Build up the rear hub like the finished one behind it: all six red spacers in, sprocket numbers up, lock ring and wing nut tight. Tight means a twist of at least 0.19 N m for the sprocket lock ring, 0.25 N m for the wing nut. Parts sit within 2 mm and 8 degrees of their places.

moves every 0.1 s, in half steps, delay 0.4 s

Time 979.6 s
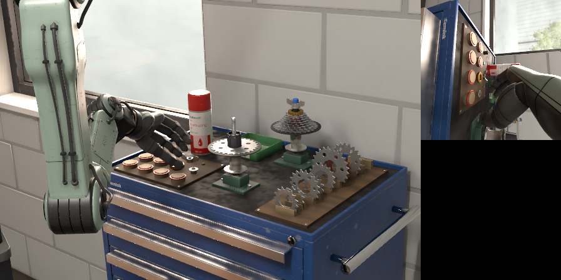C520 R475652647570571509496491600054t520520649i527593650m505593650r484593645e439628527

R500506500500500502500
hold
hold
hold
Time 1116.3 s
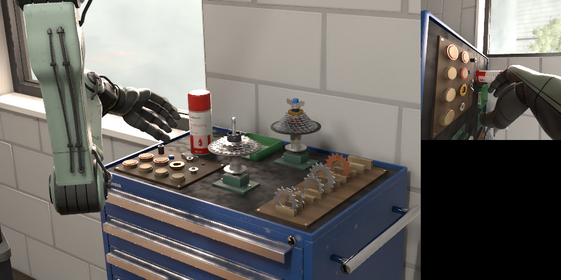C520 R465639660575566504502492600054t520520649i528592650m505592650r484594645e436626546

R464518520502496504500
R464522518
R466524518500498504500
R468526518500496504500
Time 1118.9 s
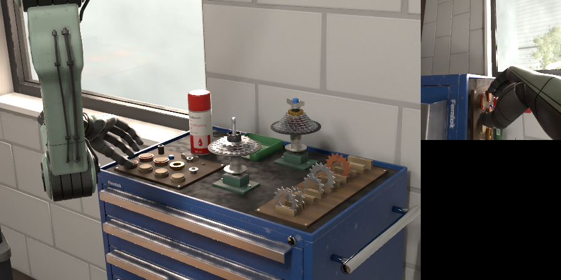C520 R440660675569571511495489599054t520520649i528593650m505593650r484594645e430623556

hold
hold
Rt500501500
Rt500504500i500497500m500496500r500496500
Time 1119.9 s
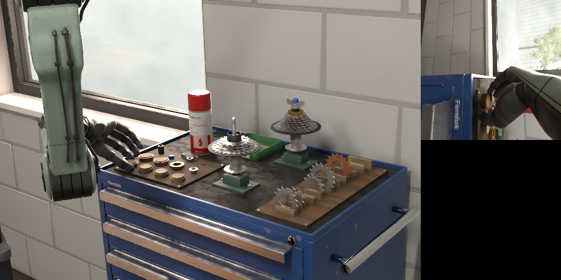C520 R440662674569571511495489599045t520524649i528588650m505587650r484589646e430623556

Rt500506499i499498500m500501500
Rt500505499
Rt500506499i500496499m500498500r500498500
Ri500494499
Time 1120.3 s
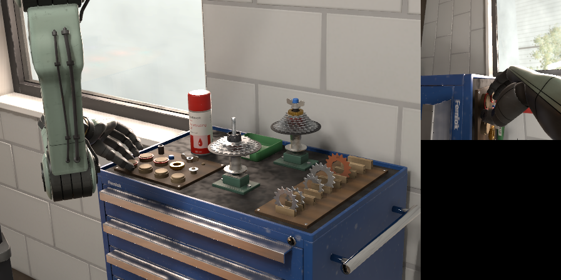C520 R440662674569571511495489599038t520526649i528585650m505583650r484584645e430623556

Rm500498500
hold
R500496500
R500490500
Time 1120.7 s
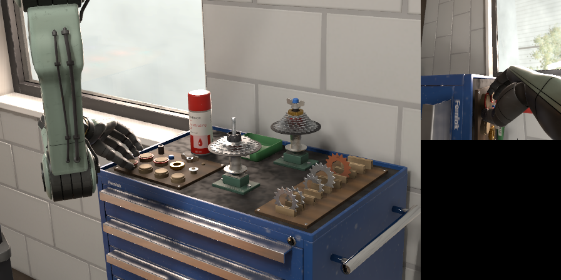C520 R440662674569571511495489599037t519529648i527585650m505583650r484580645e430623556

R500486500
R500486500
R500484500
R500480500
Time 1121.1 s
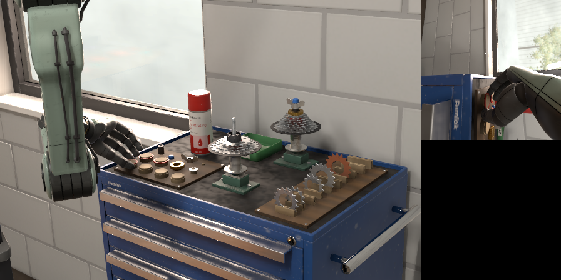C520 R440662674569571511495489599036t519528648i527585650m505582650r484579645e430623556

R500468500
R502454500
R502444500
R500440500
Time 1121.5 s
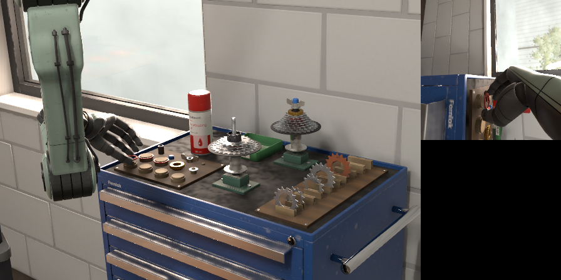C520 R440658674569571511495489599036t519528648i527585650m505582650r484579645e430623556

R504438498
R509436495
R523442489
R538452483
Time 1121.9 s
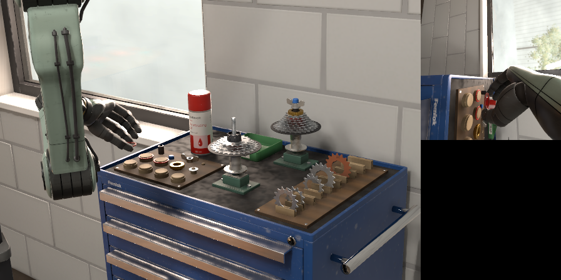C520 R440648674569571511495489599036t519528648i527585650m505582650r484579645e430623557

R550464480
R556470477
R556474475
R553474474
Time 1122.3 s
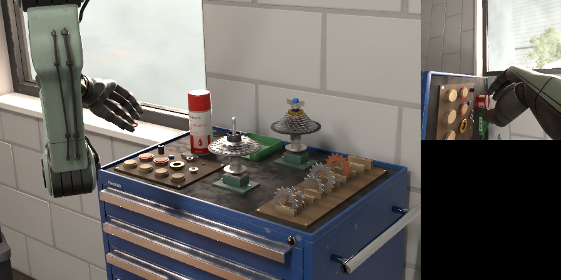C520 R443634673569571511495489599036t519528648i527585650m505582650r484579645e430623558

R553474472t502505500
R551474472
R553476472
R555476473i500494499m500499500r500499500
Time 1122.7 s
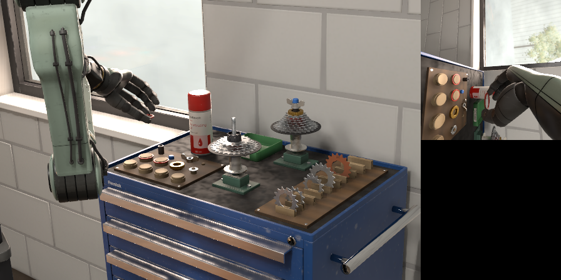C520 R455628667569571511495489599036t519529648i527585650m505582650r484579645e434624555

R554476476i500495499
R552476476t500504499
R554476478t500503499i500496499
R558478477t500502499i500497499m500501500
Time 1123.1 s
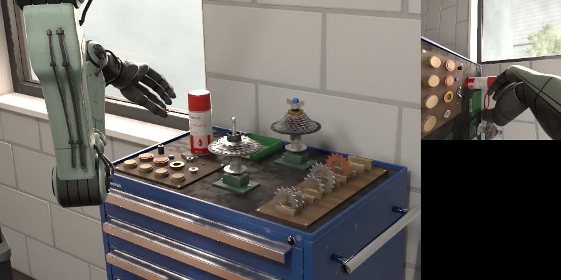C520 R467622661569571511495489599036t520528649i527585650m505582650r484579645e437625551

R557482475
R557486473500502498500t501506500i500496500m500500499
R559494471t501507499i500495499
R559502469m500499500
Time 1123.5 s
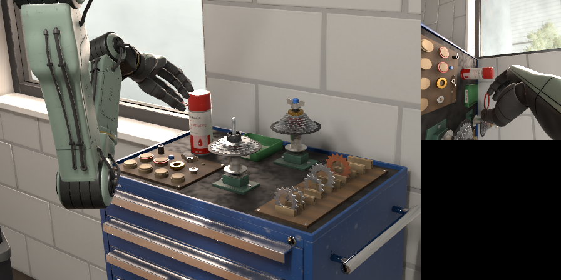C520 R479617655569571511495489599036t520528649i527584650m505581650r484578645e440626549

R559504471i499494499r500499500
R559502473
R559506473
R557512473
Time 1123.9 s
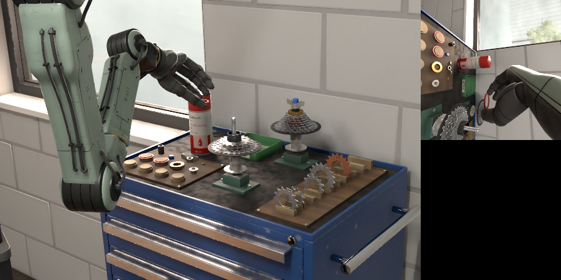C520 R492615649570571511496489599035t520528649i528585650m505581649r484578645e443626546

R544526479
R527542489
R511550495t500504499i500495499
R504550500t500503500
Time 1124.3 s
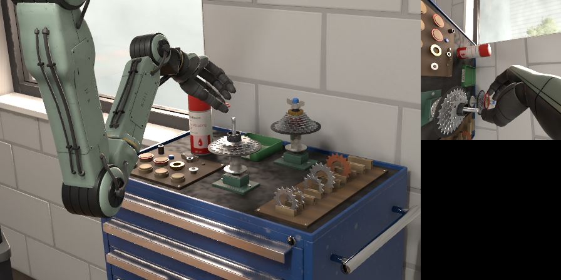C520 R505616642570571511496489599035t520529649i527585650m505581649r484577645e445627542

R500538500
R498528498
R498516498
hold
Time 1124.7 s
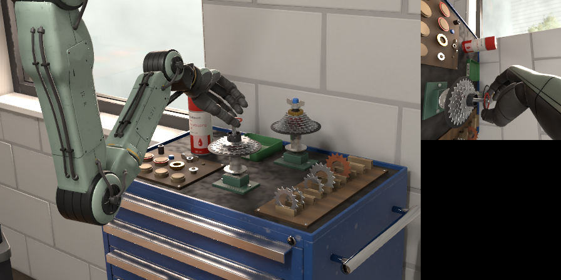C520 R511627640570571511496489599036t519528649i527585650m505581649r484577645e443627536

R500500500
Ri500497499m500501500
Rt501503499
R500500500i500497500
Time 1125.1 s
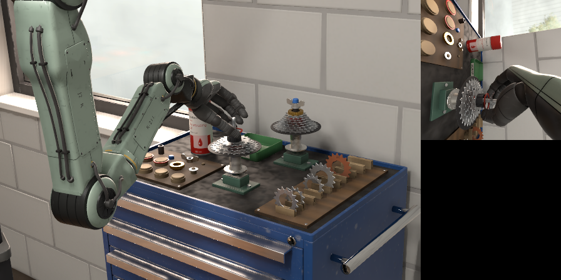C520 R510631639570571511496489599036t519527649i527584650m505581649r484577645e442628534

R500502500t501504499i500496500
R500504502
R500504502
R500504502
R502504502
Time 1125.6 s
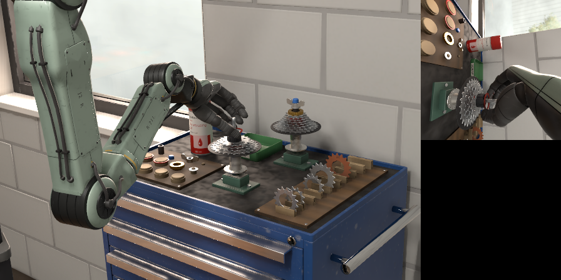C520 R511631640570571511496489599036t519528649i527585650m505581649r484577645e442628533

hold
R500502500
hold
hold
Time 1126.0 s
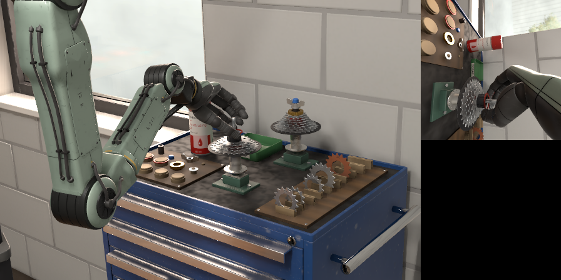C520 R511631640570571511496489599036t519528649i527584650m505581649r484577645e442628533

hold
hold
hold
R500502500
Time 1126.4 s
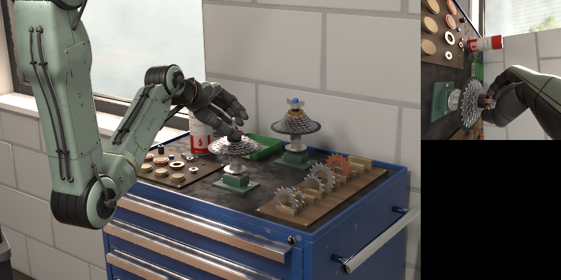C520 R511632640570571511496489599036t519528649i527584650m505581649r484577645e442628533

R498504500
R498506498
R500506498
R500504500
R500504500
R500506500
hold
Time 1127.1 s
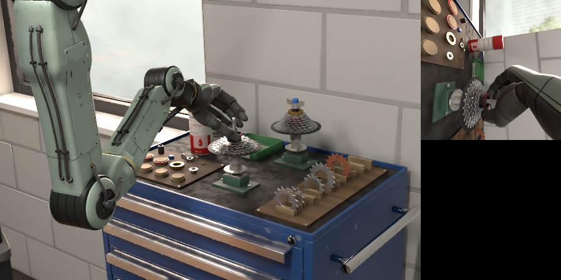C520 R510633640570571511496489599036t519528649i527585650m505581649r484577645e442628533

R500502500
R500502500
hold
hold
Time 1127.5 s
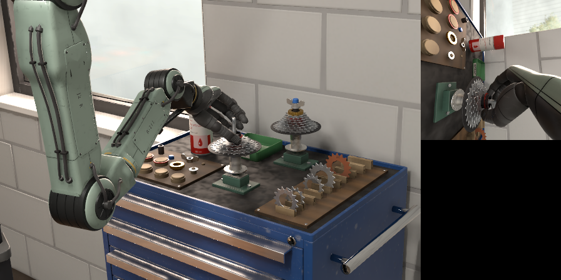C520 R510634640570571511496489599036t519528648i527585650m505581649r484577645e441628532

Rt501503500i500497499
Rt500501500i500499500
R502500498t500499500i500501500
Rm500501500r500501500
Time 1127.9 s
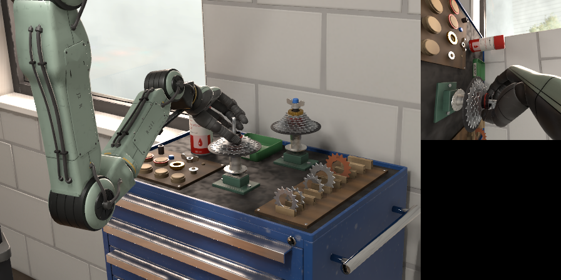C520 R510634640570571511496489599036t519528648i527585650m505581649r484577645e441628532

R500500500t501499500i500501500m500502500r500502500
Rt501498500i500501500m500502500r500502500
Rt501496500i500503500m500504500r500504500
Rt501491500i500506500m500508500r500509500
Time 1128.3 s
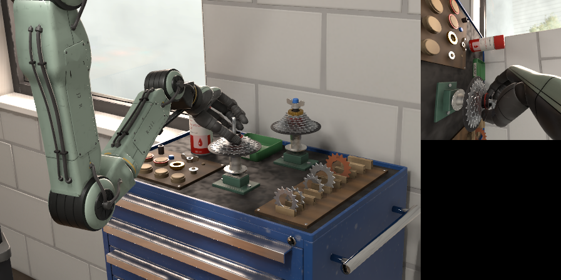C520 R511634640570571511496489599038t518527648i527586650m505582649r484577645e441628532

Rt501487500i500508500m500511501r500513500
Rt501488500r500513500
Rt501495500
Rt500502500
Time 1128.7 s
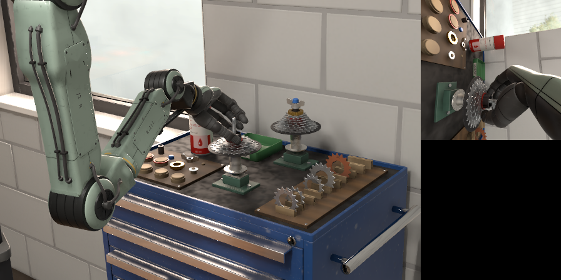C520 R510634640570571511496489599043t519525648i527588650m505585649r484581645e441628532

hold
hold
hold
Rt500501500
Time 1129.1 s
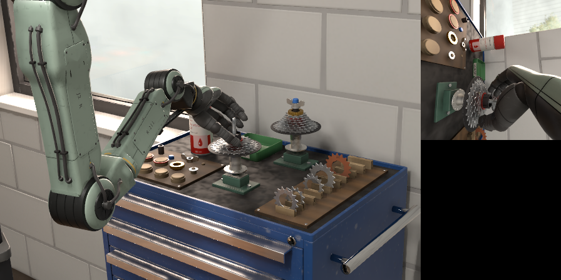C520 R511634640570571511496489599062t520515648i527595650m505595650r484596645e441628532

R500498500
R500490500
R500480500
R500468500
R500460500
R500458500
R500464500
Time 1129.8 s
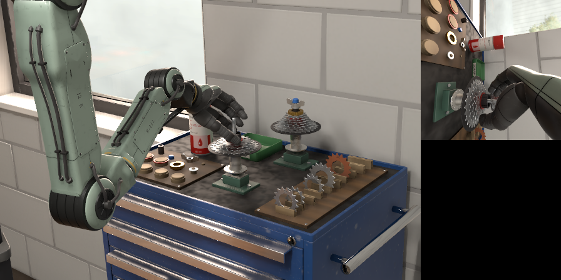C520 R510633640570571511496489599060t520516648i527595650m505595650r484596645e441628533

R502472500
R500482498
R500490500
R500496500
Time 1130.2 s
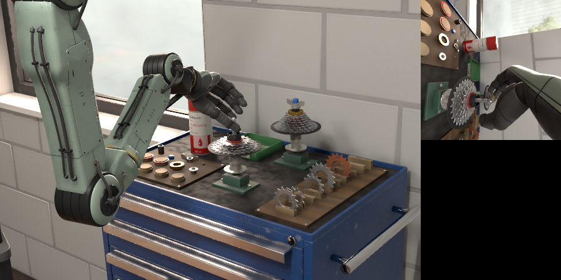C520 R510624640570571511496489599060t520517648i527595650m505595650r484596645e443627536

hold
hold
Ri500512499m500511499r500511500
Ri500512500m500517501r500517500
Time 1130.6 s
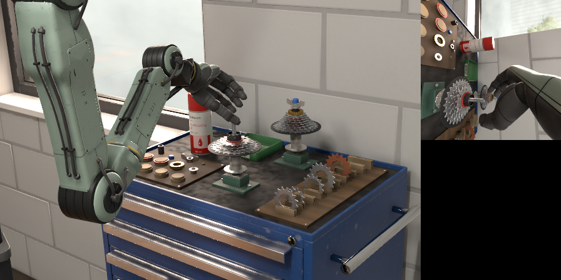C520 R511621640570571511496489599060t520517648i527595650m505595650r484596645e444627538

Rm501517501r499517499
Ri500504500m501517499r499517498
Ri500504500m500517498r498517497
Rm500517497r499516496
Rm500517496r499516495
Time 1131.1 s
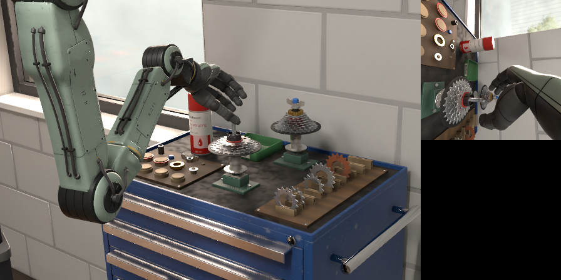C520 R511621640570571511496489599070t520517648i527605650m505605650r484606646e444627538

Ri500502500m500517495r499515494
Rm500515495r499512496
Ri500502501m500511497r499508497
Ri500502500m500507498r499506498
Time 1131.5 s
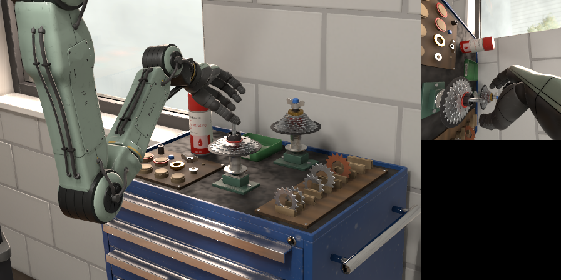C520 R511621640570571511496489599084t519517648i527610650m506628649r482629642e444627538

Ri500503500m500506499r500506498
Ri500505500m500505499r500505498
R504498500502504504500i500504500m500505499r500505498
R508494499505508507500i500504499m500505498
